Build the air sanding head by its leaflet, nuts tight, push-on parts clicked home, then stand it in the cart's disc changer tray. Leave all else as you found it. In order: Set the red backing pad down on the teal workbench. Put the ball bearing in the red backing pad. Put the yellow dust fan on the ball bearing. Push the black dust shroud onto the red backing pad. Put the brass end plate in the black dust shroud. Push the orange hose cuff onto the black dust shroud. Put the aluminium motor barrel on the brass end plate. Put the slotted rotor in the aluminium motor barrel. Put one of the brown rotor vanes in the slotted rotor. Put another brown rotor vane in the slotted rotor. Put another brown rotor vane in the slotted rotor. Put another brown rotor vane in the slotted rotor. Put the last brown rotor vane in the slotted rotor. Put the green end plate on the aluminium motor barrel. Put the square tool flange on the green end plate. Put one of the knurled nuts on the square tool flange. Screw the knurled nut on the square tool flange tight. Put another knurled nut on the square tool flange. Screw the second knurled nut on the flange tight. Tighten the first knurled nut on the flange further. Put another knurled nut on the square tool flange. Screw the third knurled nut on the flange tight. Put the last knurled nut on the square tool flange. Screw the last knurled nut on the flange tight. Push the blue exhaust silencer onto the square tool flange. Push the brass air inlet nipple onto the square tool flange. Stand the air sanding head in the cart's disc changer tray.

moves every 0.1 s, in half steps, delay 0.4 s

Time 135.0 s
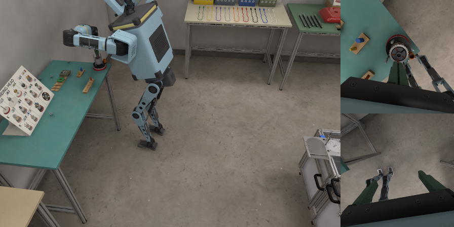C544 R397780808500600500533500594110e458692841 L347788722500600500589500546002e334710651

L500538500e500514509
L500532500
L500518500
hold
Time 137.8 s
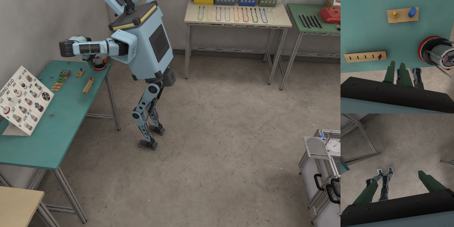C544 R397780808500600500533500594110e458692841 L341796688500600500536500593014e338713617

L493516468500480500500
L496512479500488500500
hold
hold
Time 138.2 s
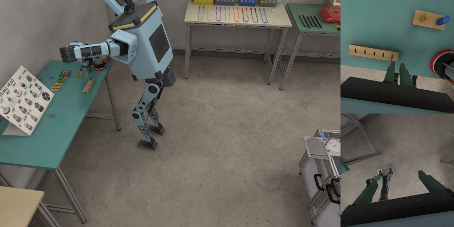C544 R397780807500600500533500594110e458692841 L339802677500600500513500599014e342716607

hold
L503512502
L506526501497500501500
L504530500
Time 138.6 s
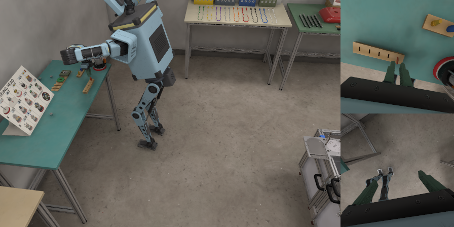C544 R397780808500600500533500594110e458692841 L339803674500600500508500600014e344717605

L502524501500502500500
L502514501
hold
hold
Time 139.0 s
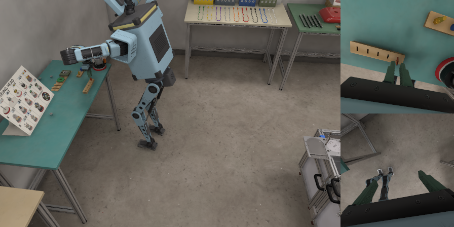C544 R397780808500600500533500594110e458692841 L339807675500600499508501600014e342719606

L500500500500500500486
hold
hold
hold
hold
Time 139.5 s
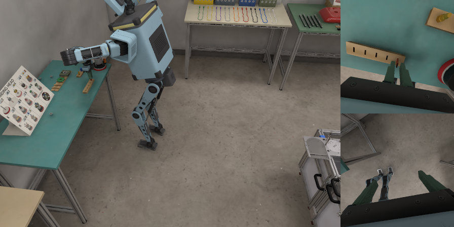C544 R397780808500600500533500594110e458692841 L340809675500600499509501600014e342720607

hold
L500478500
L501456503500498500500
L502440513500490500500e503466499
L502436524500480500500
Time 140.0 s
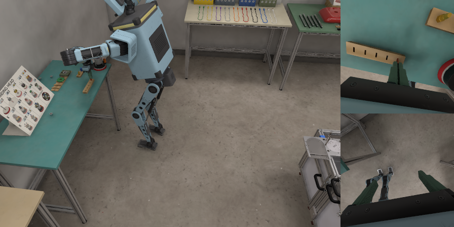C544 R397780808500600500533500594110e458692841 L340809675500600499509501600002e342720607

L504446537500472500500
L507462545500466500500
L506470550500464500500
L506470550500464500500
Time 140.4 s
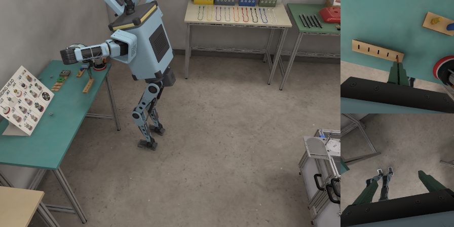C544 R397780807500600500533500594110e458692841 L340799676500600500504500600002e343714607

L504470550500462500500
L505470549500462500500e488480549
L506470550500464500500e490476550
L506470550502464501500e493476544
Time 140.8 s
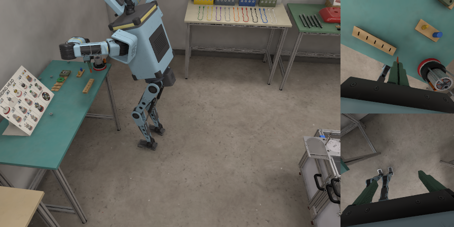C544 R397780808500600500533500594110e458692841 L341791686500600500479500598002e339711615

L506472550502464501500
L506472550502464501500
L506476547500464500500
L506480547500464500500
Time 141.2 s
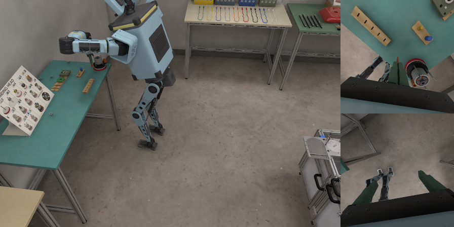C544 R397780808500600500533500594110e458692841 L342784697500600499453501588002e337706626

L506486550500464500500
L506490550500462500500
L505496549502464501500
L505500549502464501500
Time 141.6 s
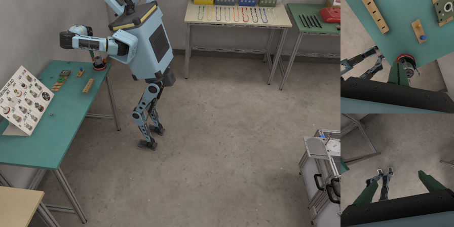C544 R397780808500600500533500594110e458692841 L343779707500600500430500572002e336703635

L507500548500464500500e504492553
L507500548500464500500
L506500547502466501500
L504502541502468501500
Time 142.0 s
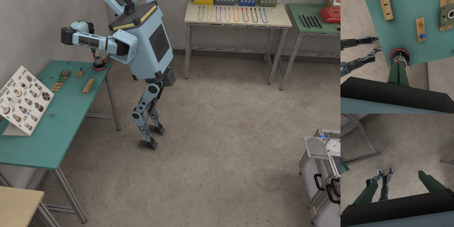C544 R397780808500600500533500594110e458692841 L344777718500600500413500550002e336702646

L503506531500476500500
L504510521500484500500
L501508510
hold
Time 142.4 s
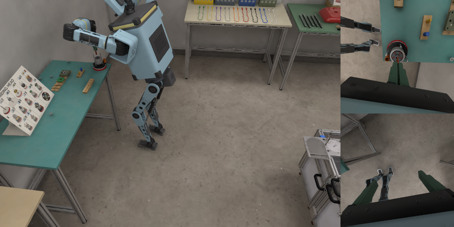C544 R397780808500600500533500594110e458692841 L345777728500600500403500525002e337701656

hold
hold
L500504500
L500508500
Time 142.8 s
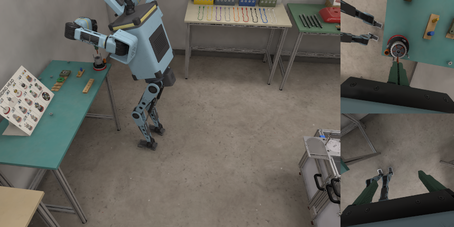C544 R397780808500600500533500594110e458692841 L346778732500600500401500515002e337702659

L500510500
L500512500
L503512499
L503512499
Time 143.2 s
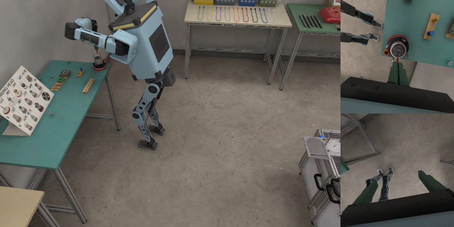C544 R397780808500600500533500594110e458692841 L345779732500600500401500516002e337702659

L500512500
L500512500
L500510500
L500510500
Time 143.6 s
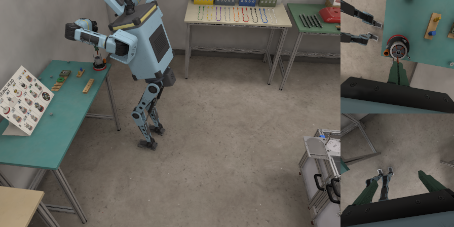C544 R397780808500600500533500594110e458692841 L346782732500600500401500516002e337704660

L499510497
L499510497
L499510497
L500510500
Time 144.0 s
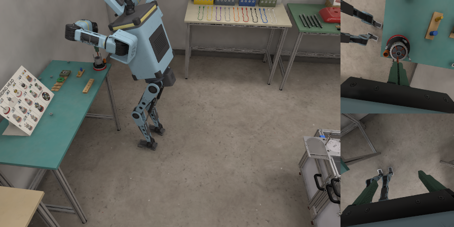C544 R397780808500600500533500594110e458692841 L346784732500600500401500516002e336705660

L500512500
L500510500
hold
hold
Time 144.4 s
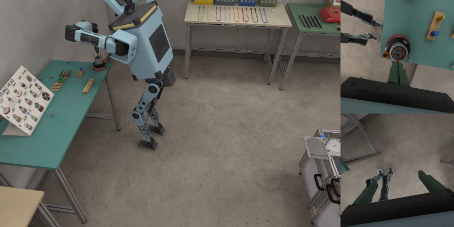C544 R397780808500600500533500594110e458692841 L346786732500600500401500516002e336706660

L500504500
L500518500
L500532500
L500536500e500514509
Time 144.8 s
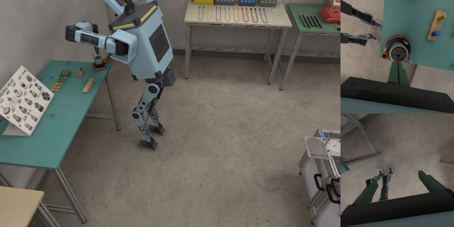C544 R397780808500600500533500594110e458692841 L346788732500600500401500516002e336707660

L500532500
L500518500
hold
hold
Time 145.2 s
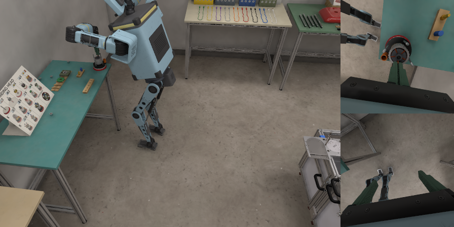C544 R397780808500600500533500594110e458692841 L346793732500600500401500515002e336710661

L500500500500500500510
L500500500500500500507
hold
hold
L500488500
